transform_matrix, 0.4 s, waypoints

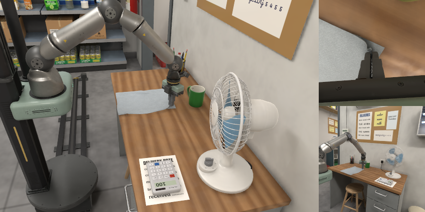R 634 -97 24, -1 0 -100, 47 -88 0, 2. Base. Camera 280 -1102 709, 23 80 -55, 97 -25 4
matrix: 0.882 0.472 -0.009 0.634 0.472 -0.882 0.001 -0.097 -0.008 -0.005 -1.000 0.024; gripper: 0.002
base: 0.000 0.000 0.000

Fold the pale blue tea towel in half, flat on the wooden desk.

matrix: 0.878 0.479 -0.001 0.638 0.479 -0.878 -0.005 -0.100 -0.003 0.004 -1.000 0.020; gripper: 0.020
